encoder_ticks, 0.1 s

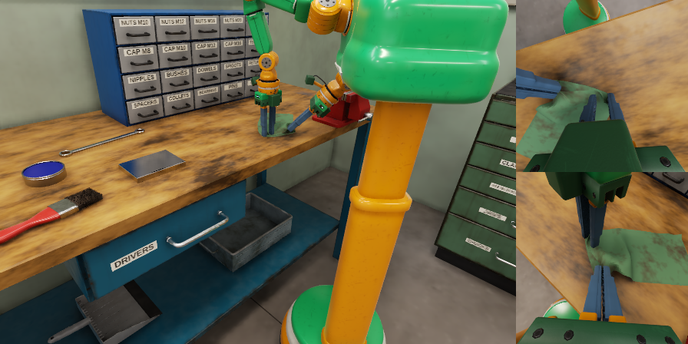R joints 39 -7 -99 91 -161 53 25, 205 219 907, 14 65 -74, 99 -14 6, 2. L joints -53 128 -22 131 19 -18 -38, 187 300 894, 2 -4 -100, -57 82 -5, 19. Torso joints 900. Camera -830 361 1293, 88 -3 -48, -1 -100 4
2491,1963,924,3086,222,2656,2335,2,1449,3503,1793,3535,2259,1841,1621,19,900

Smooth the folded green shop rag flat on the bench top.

2491,1962,924,3085,223,2656,2334,0,1463,3496,1781,3538,2251,1844,1618,24,900
